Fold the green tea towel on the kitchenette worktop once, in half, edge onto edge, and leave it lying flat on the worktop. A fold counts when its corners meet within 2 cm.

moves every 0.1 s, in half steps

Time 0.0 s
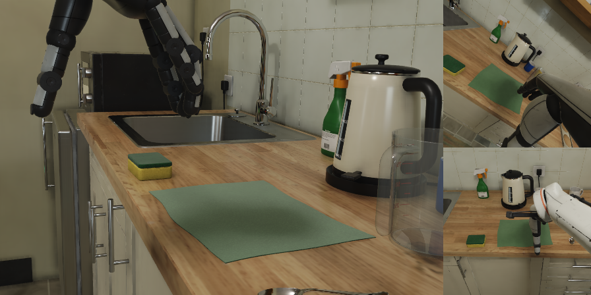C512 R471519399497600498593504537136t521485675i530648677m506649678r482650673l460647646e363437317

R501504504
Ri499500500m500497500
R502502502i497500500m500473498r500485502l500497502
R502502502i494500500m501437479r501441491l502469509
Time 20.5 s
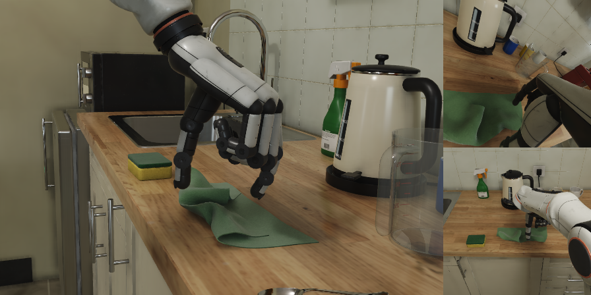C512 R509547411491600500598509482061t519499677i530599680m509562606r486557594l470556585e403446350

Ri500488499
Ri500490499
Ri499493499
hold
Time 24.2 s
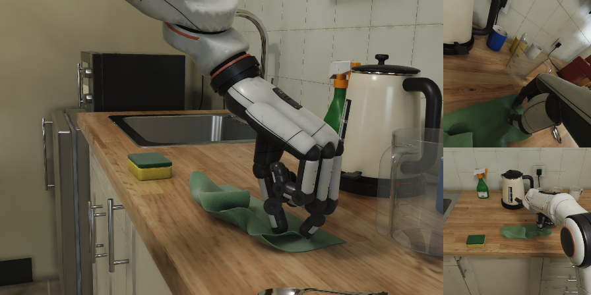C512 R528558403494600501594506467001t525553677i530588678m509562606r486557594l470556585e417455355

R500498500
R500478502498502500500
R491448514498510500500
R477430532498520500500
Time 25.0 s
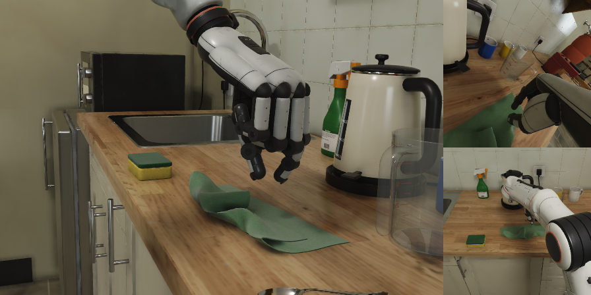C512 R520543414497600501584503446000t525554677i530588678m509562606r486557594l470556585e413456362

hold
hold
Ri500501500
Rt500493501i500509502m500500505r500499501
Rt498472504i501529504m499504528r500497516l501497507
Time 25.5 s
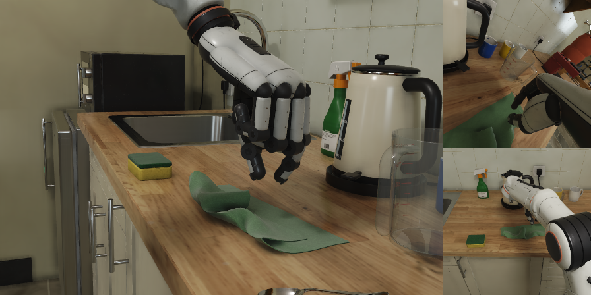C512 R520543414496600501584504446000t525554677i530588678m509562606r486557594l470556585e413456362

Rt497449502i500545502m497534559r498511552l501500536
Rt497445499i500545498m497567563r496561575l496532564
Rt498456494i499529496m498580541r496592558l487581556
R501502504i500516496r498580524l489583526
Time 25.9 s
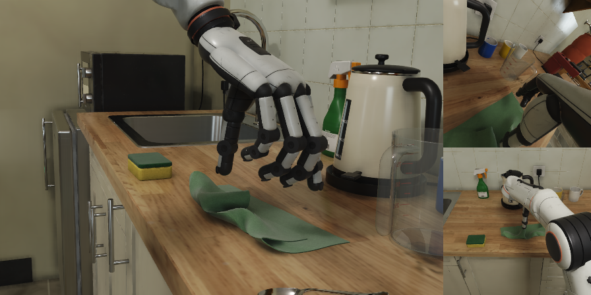C512 R520543414496600501584504447116t522495678i530642679m505623677r482609672l466586651e413456362

Rm500526501r501531502l493559496
Rr500512498l501521493
Rr500505499
Rl501503498
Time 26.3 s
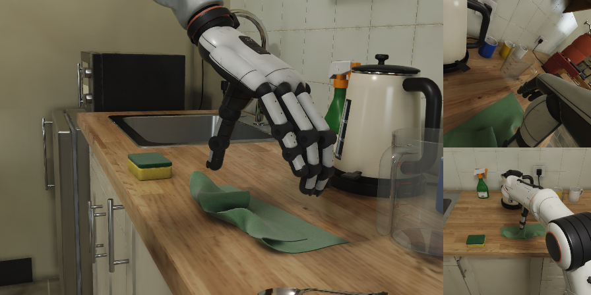C512 R520542414496600501584504447136t522485675i530648677m505649678r482648673l460645647e413456362

Rl500503499
hold
hold
hold
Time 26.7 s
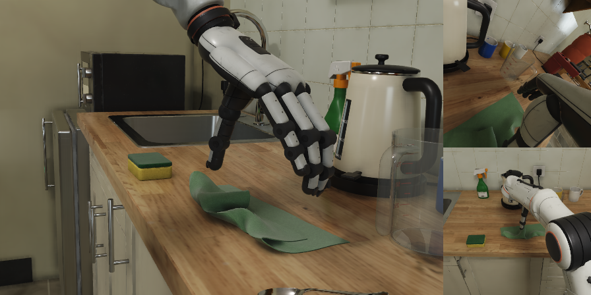C512 R520542414496600501584504447136t522485675i530648677m505649678r482650672l460647646e413456362

Rl500499501
hold
Rl500500501
hold
hold
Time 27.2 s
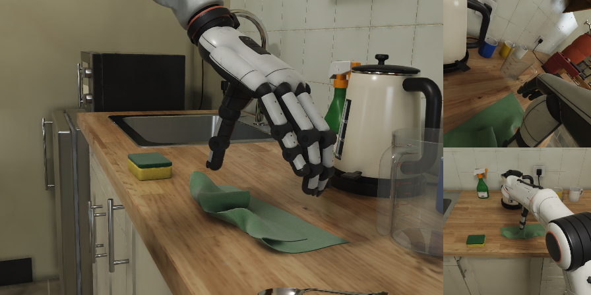C512 R520543414496600501584504447136t522485675i530648677m505649678r482650672l460646646e413456362

hold
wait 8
R494498517507512508500t500512502i500495501m500495500r500494500l500496502
R487492532511524515500t500517502i500489501m500489500r500488500l500491504
R484494538512528519500t500517501i500488500m500489499r500487500l500490505
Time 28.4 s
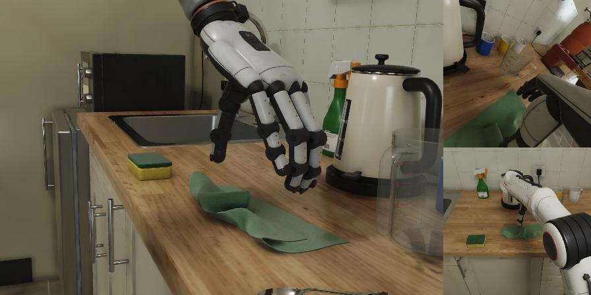C512 R518541418490599507577512437121t522498677i530639678m505641678r482641672l461636651e415459364

R483500533514526519500t500512500i500489500m500489500r500487500l500491504
R483508525517526518500t500511500i500489500m500488500r500487500l500491503
R484512517517526516500t500513500i500487500m500488500r500487500l500489502
R484516507519526516500t500514500i500489500m500488500r500487500l500490501
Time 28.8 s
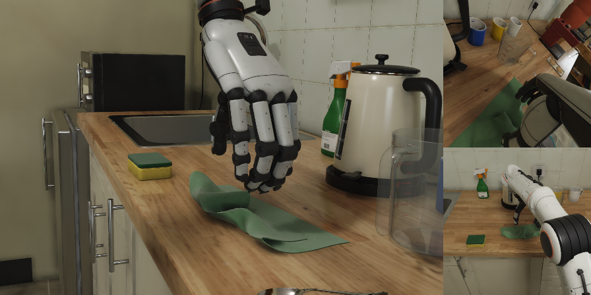C512 R513543423481595523560530426091t522513677i530624678m505627678r482625672l461623655e420463366

R486520497521522517500t500511500i500489500m500488500r500487500l500489500
R493530492519518516500t500509500i500488500m500488500r500488500l500488500
R501540496516514512500t500508500i500488500m500488500r500488500l500488500
R504546503509508506500t500508500i500488500m500488500r500488500l500488500
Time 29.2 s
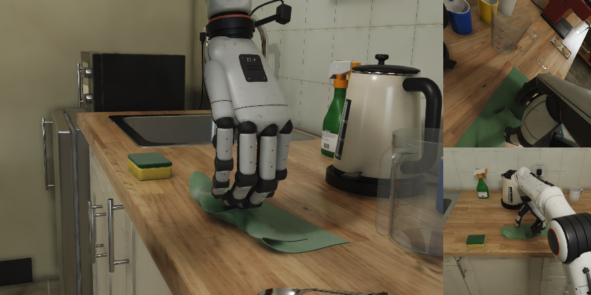C512 R511550422476589538547545424064t522525677i530610678m505612678r482609672l461609655e422463363

R501542506t500508500i500488500m500488500r500488500l500488500
R498534508t500509500i500488500m500488500r500488500l500488500
R498522508t500510500i500487500m500488500r500489500l500495500
R501512506t500510500i500494500m500490500r500495500l500496500
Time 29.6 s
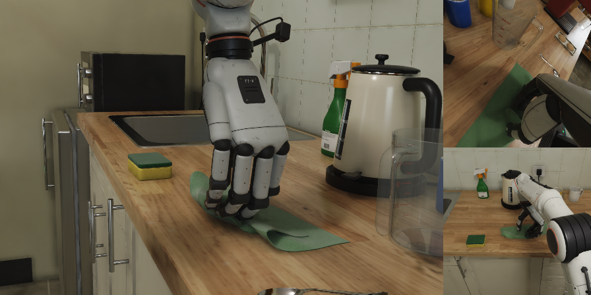C512 R511555423476589539547546424038t522536677i530594678m505596678r482594672l461597655e423464364

Rt500504500i500495500m500495500r500497500
Rt500504500m500497500
Rt500504498i500495499m500498499r500494500l500494500
Rt500502500i500499500m500499500r500499500l501500500
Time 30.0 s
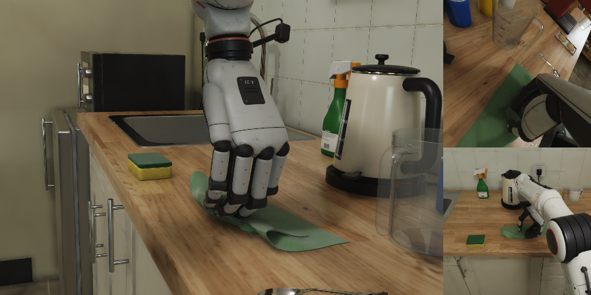C512 R511555423476589539547546424027t522542676i530590678m505592678r482590673l461593655e423464364

Rt500507498i500496499m500498499r500495500l500495500
R503506507t499500501i500498501m500497501
R502508511t499503500i500496500m500495500r500495500l500495500
R503512513i500496500r500495500l500495500
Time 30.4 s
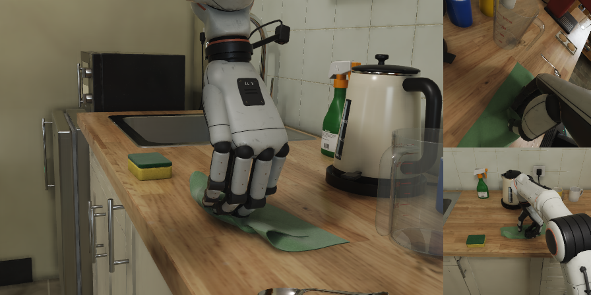C512 R511556424476589539547546424022t521544676i530587678m505588678r482586673l461589655e423464364

R504512511t500504501i500494500m500494500r500495500l500495500
R502508509i500495500m500495500r500495500l500495500
R500498510496500499500t500504500i500495500m500495500r500495500l500495500
R492490517487500493500t500506500i500494500m500495500r500495500l500495500
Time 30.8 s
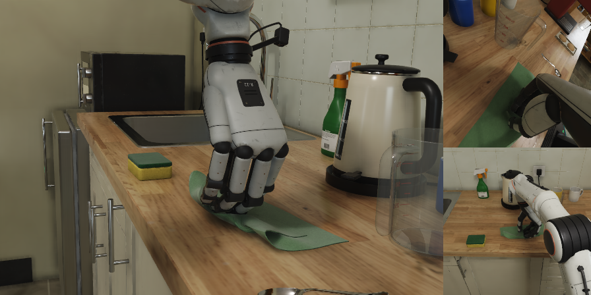C512 R511556425477590536547543423012t521548677i530581678m505582678r482580673l461582655e423466366

R488484530480500488500t500507500i500494500m500495500r500495500l500495500
R486476548475498484500i500494500m500495500r500495500l500494500
R488476557473496484500t500507500i500493500m500494500r500495500l501494500
R494484560475494484500t500506500i500494500m500495500r500495500l501495500
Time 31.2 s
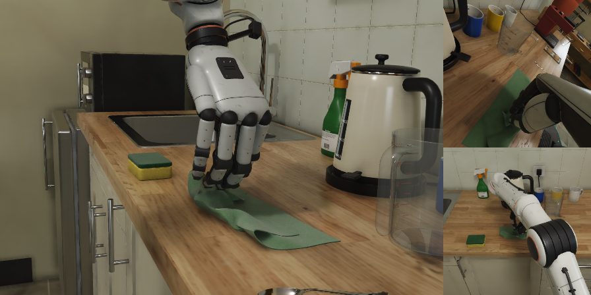C512 R508550434487597519552523418000t521556677i530574679m505575678r482574673l461575655e421471375

R500494549478494487500t500507499i500495499m500494500r500495500
R502500529487498493500t500507499i500496499m500495500r500497500
Rt501516494i499490496m501496498
Rt500503499i500501500m500502500r500504500l500504500
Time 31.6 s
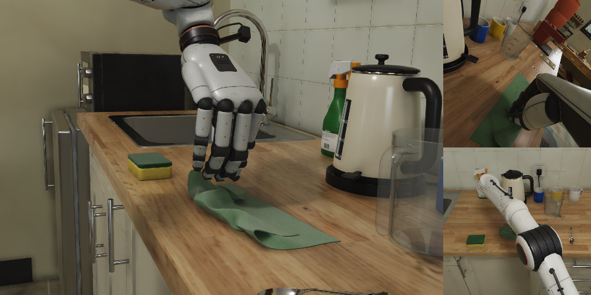C512 R508549438491599511554514417000t521559677i530573679m506570678r482570673l461573655e421479382

Rm500503500
Rt501503499i500499499m500502500
R503504505t501510497i499495498m500499499
Rt502516494i499491496m500497498
Rt503522492i499487495m500495498
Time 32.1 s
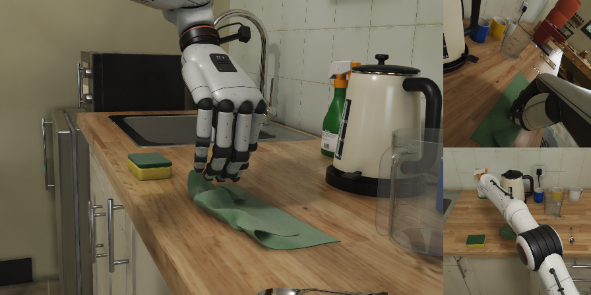C512 R508550438491599511554514417000t520560676i530574679m506573677r482574673l461577655e421479382

Rt503521492i499487495m501495498
Rt504524490i498486494m501494497
R503502507t502516494i498489496m500497498
Rt503517493i498488495m500496498
R503504505t503520492i499486495m500495498
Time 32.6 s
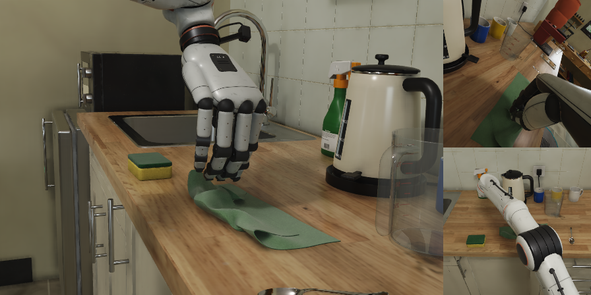C512 R508549438491599511554514417000t520563676i530575679m506572677r482574673l461577655e421479382

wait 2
Rt503515495i498489496m501497499
Rt503513495i498490496
Rt502512495i499491496
Rt502511496m500498498
Rt503519493i499487495m500496498
Rt504528488i498483493m500493496
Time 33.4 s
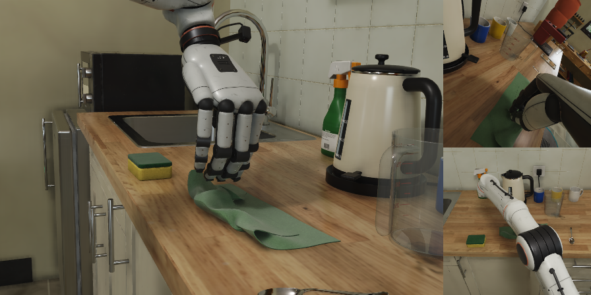C512 R509550438491599511554514417000t520563675i530575679m506572677r482574673l461577655e421479382

Rt504529487i498482492
Rt504521491i498485494m501495497
Rt504522491
Rt504524489i498484493m501494497
Rt504527489i498482493m500493497
Rt504527488
Rt504526489
Rt503513495i499489495m501496498
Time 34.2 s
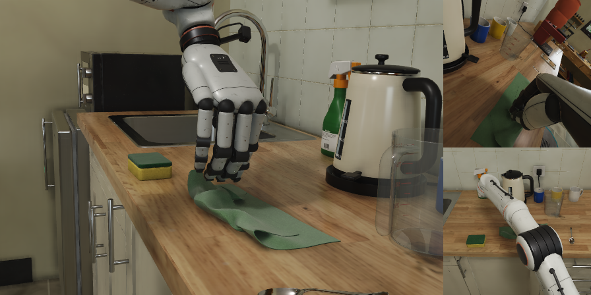C512 R509550438491599511554514417000t520564675i530575679m506572677r482574673l461577655e421479382

Rt503512496i499489496
Rt503513495
Rt503519493i498486495m500495498
Rt503515494i499488495m500496498
Rt503514495i499489496
Rt503511495i499490496m500497498
Rt503515494i498488496m500496498
Rt503518493i498487495m500495498
Rt505528488i498481493m501493497
Rt504523491i499484494m501494498
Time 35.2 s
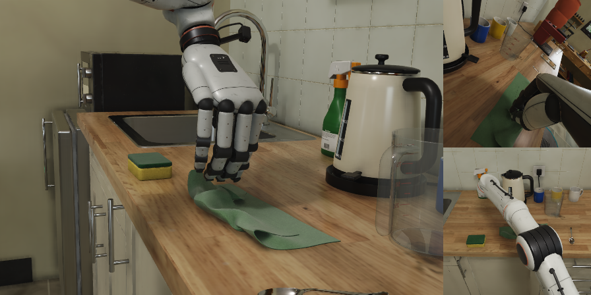C512 R509550438491599511554514417000t520564675i530575679m505572677r482574673l461577655e421479382

Rt503516494i499488495m501496498
Rt502509497i499491497m500497499
Rt502508497i498492497m500498499
Rt502511496i498490496m500497498
Rt502508497i499492497m500498499
Rt503514495i499489496m501497498
Rt503517493i499487495m501496498
Rt503518493
Rt503519492i498486494m500495497
Rt504520492
Rt504521491i498485494m500494497
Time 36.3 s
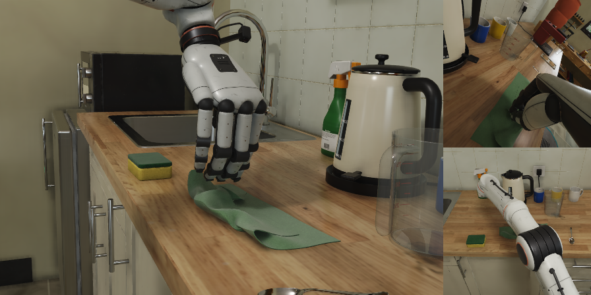C512 R509550438491599511554514417000t520564675i530575679m505572677r482574673l461577655e421479382

Rt504525489i498483493m501493497
hold
Rt504523490
Rm501494497
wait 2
Rt504524490m500493497
hold
Rt504523491
Rt503516494i498487495m500495498
Rt503514495i498488496m501496498
R495486505500494500500t503508497i499493497m500500499r500503500l499503500
R487462505500486500500t502492500i500509501m500508499r500511500l500509500
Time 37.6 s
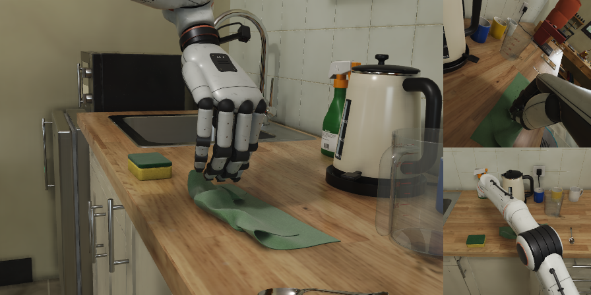C512 R508549439491599511556514418000t520564675i530576679m506573678r482575673l461578655e420478382

R462452504498478498500t501476502i500515500m500514501r500519500l500514500
R436462501496472497500t501475502i500518500m500521503r501513499l498516500
R424476500496472497500t500481501i500513499m500516501r500512500l500513500
R429484499496472497500i500506499
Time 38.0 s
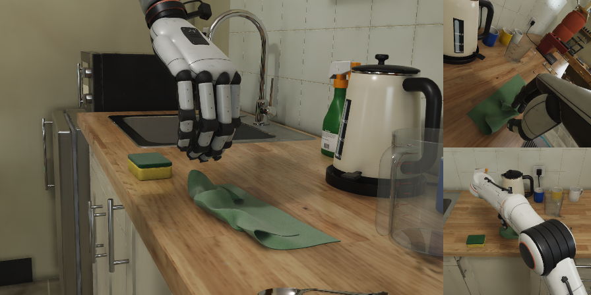C512 R496539439491599508571512431031t521540677i530593679m505593679r483592672l460595655e409462374

R453492500496480499500
R482498500t500499500r500501500
hold
hold
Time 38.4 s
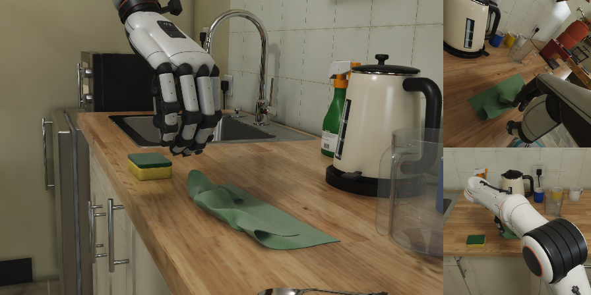C512 R489538439491599506577510437036t521538677i530595678m505596678r482596673l461598655e404457371

R530510502501514496500t500499500i500501500r500501500l500501500
R557518502502526492500t500494500i500506500m500506500r500506500l500507500
R569524504502528492500t500488500i500512500m500512500r500512500l500512500
R568520508502528490500t500488500i500512500m500512500r500512500l500512500
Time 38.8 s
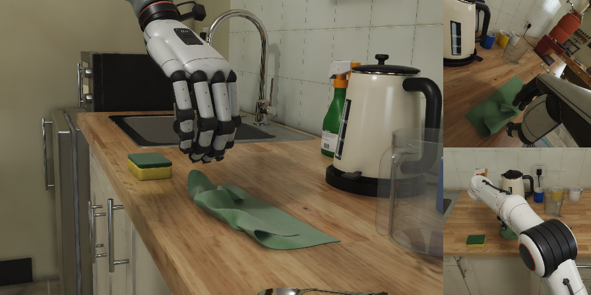C512 R499540438496600508567508426047t521532677i530601678m505601678r482602673l461605655e410464376

R566520508502530490500
R562524507502530490500
R556544508504528491500
R545562509504524491500t500499500l500501500
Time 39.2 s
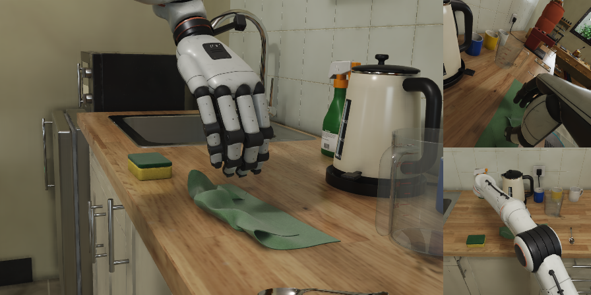C512 R511544438504599509551506414062t521525677i530608678m505609678r482609673l461612655e420479383

R529562510502516492500
R514550509499508496500
R507536508496502497500
R503530505
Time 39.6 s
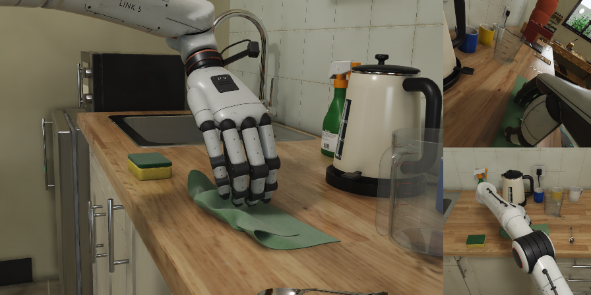C512 R516556438510599509542504409063t521524677i530608678m505609678r482609673l461612655e423488387

hold
R501510504
hold
Rm500502501
R503510505500500500500
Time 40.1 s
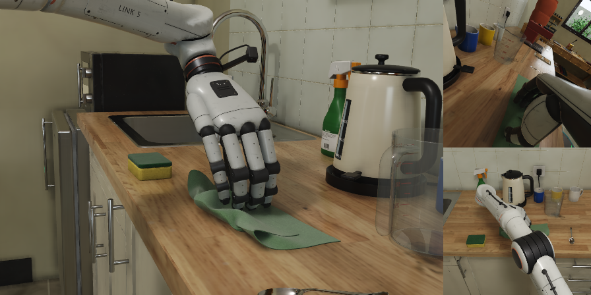C512 R516558438510599508542503409063t521524677i530608678m506608677r482609673l461612655e423488387

R499512504501500496500
R498514502503500495500
R498514502503500496500m500503501
hold
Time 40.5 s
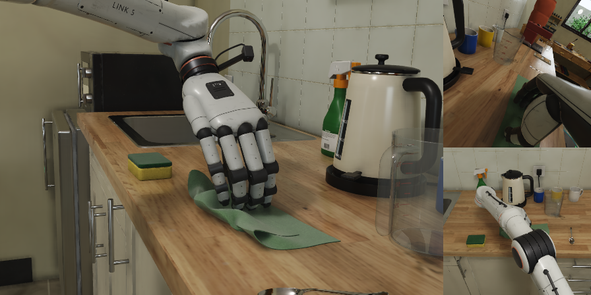C512 R516558438514599509542502409063t521524677i530608678m506607677r482609672l461612655e421484386

hold
hold
R498514510t500495500i500506500m500510502r500507500l500505500
R495514513498500500500t500487500i500511500m500518501r500514500l501509500
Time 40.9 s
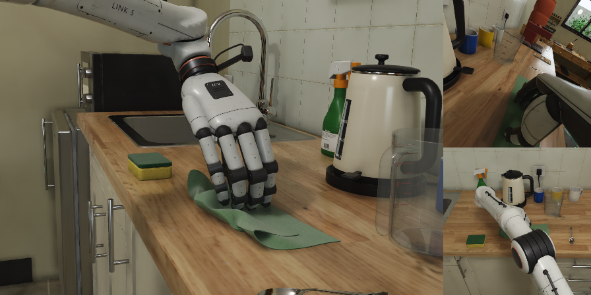C512 R516558439514599509542502409067t521522677i530612678m506610677r482613672l461615655e421485386

R492516517t500483500i500512500m500521501r500517500l500511500
R495516515t500483500m499520501r500514500
R498516510t499484499m499515500r500503500
Rt499486499r500497500l500501500
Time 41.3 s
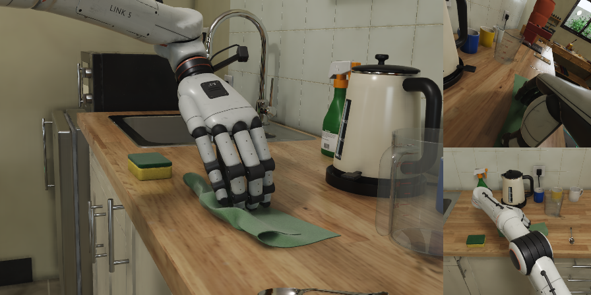C512 R514558441515599508542501409093t522508676i530621678m506624677r482627673l461625655e421486388

Rm499510501r500495500
Rt500498500i500499500m499506501r500498500l500499500
Rt500512501i499495500m500499501r500494500l500496500
Rt501522500i499491500m500495501r500494500
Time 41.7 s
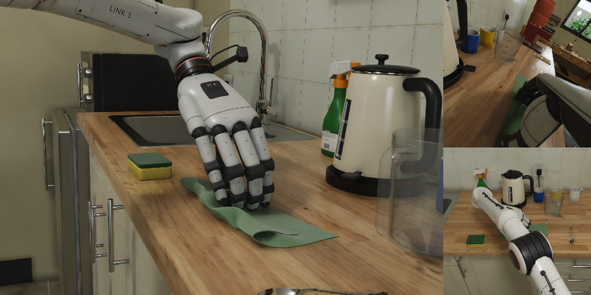C512 R514558441515599508542501409091t522509677i530618678m506625677r483622673l461622655e421486388

Rt501527499i499489499m500493500
R501516504t500520499i500491500m500492500r500494500l500496500
Rt499509499i500493499m500490500r500491500l500492500
Ri500495500m500490501r500489500l500490500
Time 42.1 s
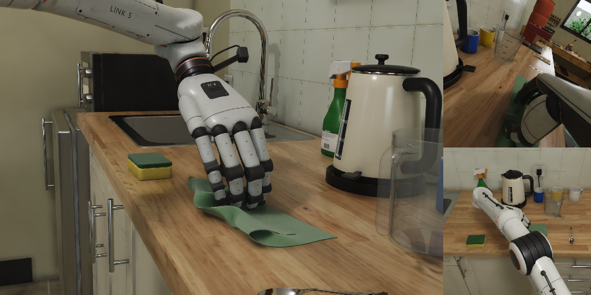C512 R514558440515599508542501409061t523531676i529608678m506619677r483616673l461617655e421486388

Rt499499500m500491500r500490500l500491500
Rm500493500r500492500l500494500
R501516506t499498500i501499500r500494500l500496500
Rt499497501m499496501r500495500l500497500
hold
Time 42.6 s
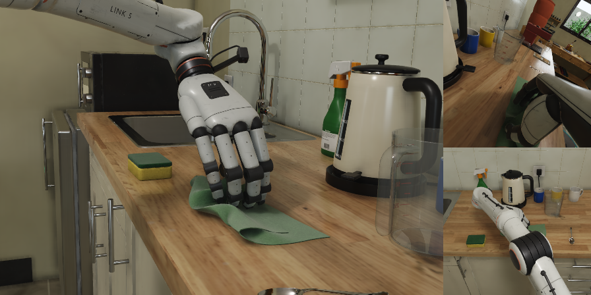C512 R515558440515599507542500409056t522530676i530605677m506610677r483605673l461606655e421487388

Rt499497501l500498500
Rr500497500l500498500
Rm500497500
R498508508502502502500
R498490508t499497500
R497462505502498500500i500499500l500499500
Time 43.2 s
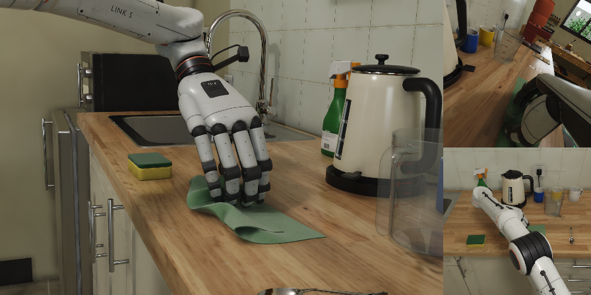C512 R514557441514599508542501409056t522528676i530604677m506607678r483601673l461604655e421487388

R492426500500492500500t500497500i500503500m500501500r500507500l500507500
R483420494500486502500t500492500i500509500m500506500r500513500l501512500
R472446488501484506500t500487500i500515500m500512500r500517500l501518500
R462470486500484510500t500486500i500514500m500513500r500515500l501512500
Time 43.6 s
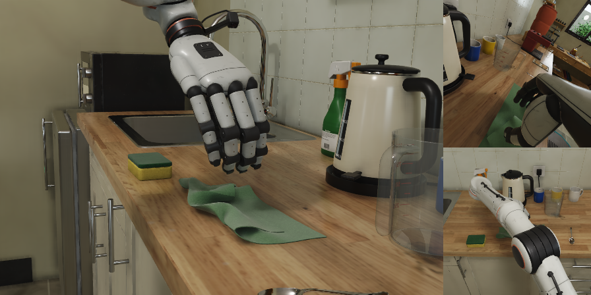C512 R510542439511599510550503413071t521520676i530613678m506613678r483613673l461617656e416474382

R460474487499482512500
R459476489499482512500l500503499
R460486487498482510500
R460492487496482507500
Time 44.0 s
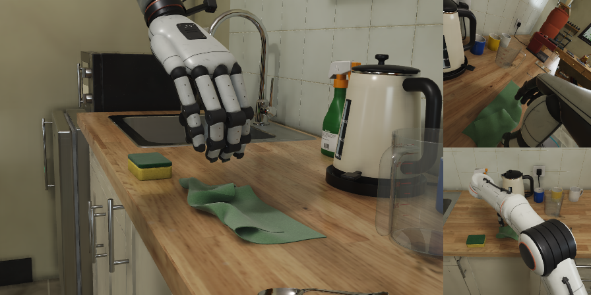C512 R500537436502599511561507421089t521511676i530621678m506622678r483622673l461624655e409462374

R460492487494482507500l500501500
R467492491495486505500
hold
R500504502
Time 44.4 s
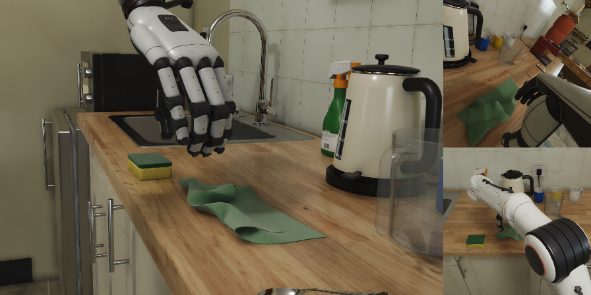C512 R493535434498600508569507428089t521511676i530621678m506622678r483622673l461625655e404456370

hold
hold
hold
R505506505498482500500
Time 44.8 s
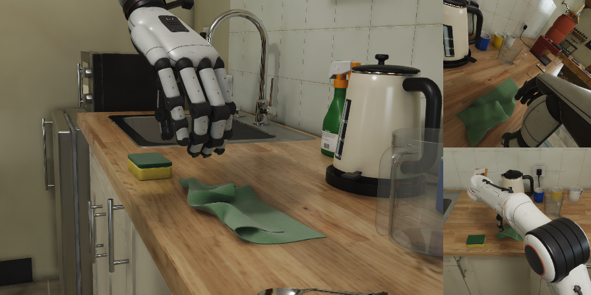C512 R493536434498600508570507429089t521511676i530621678m506622678r483622673l461625655e405456370

R511508508496464497500
R511508508496456497500
R512510511496454497500
R516510510495448495500
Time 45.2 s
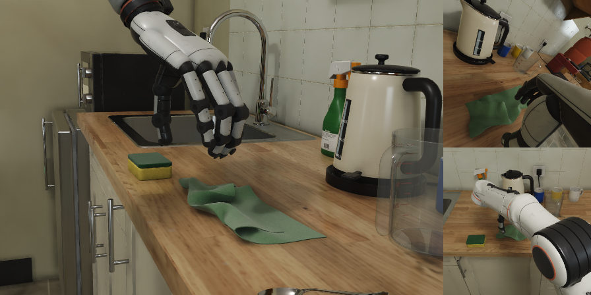C512 R496537436498600503590503457089t521511676i530621678m506622678r483622673l461625655e402452365

R516510510495442495500
R516512510497440495500
R516512510497438493500
R516512510495434493500
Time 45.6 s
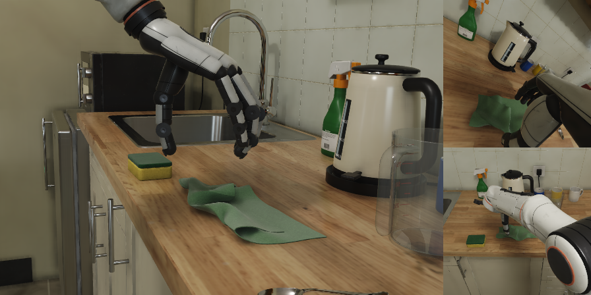C512 R498539438500600499600500496089t521511676i530621678m506622678r483622673l461625655e399448358

R514512509495432493500
R514512509497438495500
R512510509497444495500
R512510509499450496500
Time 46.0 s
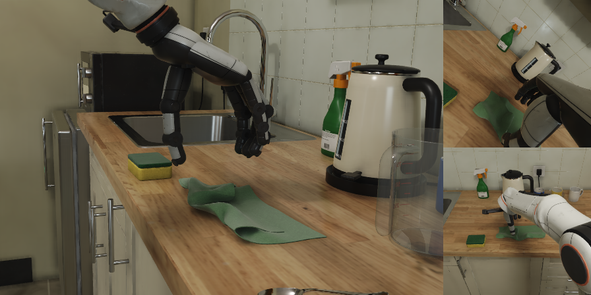C512 R500541441506600495588497548089t521511676i530621678m506622678r483622673l461625655e399446353

R513508507498458498500
R511508506498464498500
R509508506498464498500
R509508504498466498500
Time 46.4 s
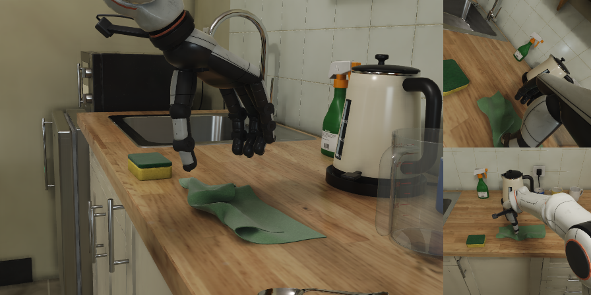C512 R501543442510599494570497571089t521511676i530621678m506622678r483622673l461625655e402446351

R511508506500466498500
R511510506498466498500
R511510506498464498500
R509508506498462500500
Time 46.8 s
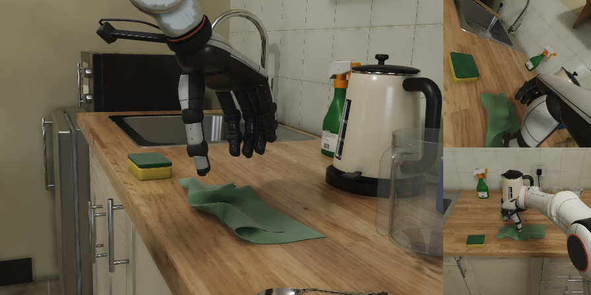C512 R502544442513599495549497587089t521511676i530621678m506622678r483622673l461625655e406448351

R511510506498458500500
R513508507498456498500
R513510507498454498500
R515510505496452497500
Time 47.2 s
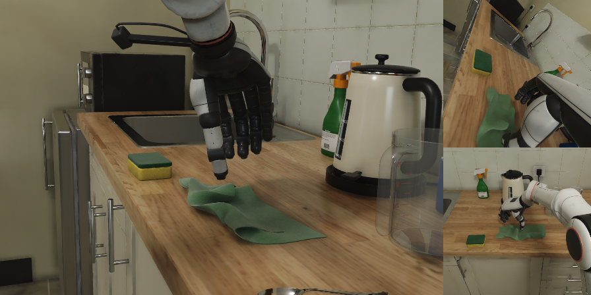C512 R503545443517598498516499599089t521511676i530621678m506622678r483622673l461625655e413451352

R515510507496456499500
R513516507498464500500
R509538504500480500500
R506554499
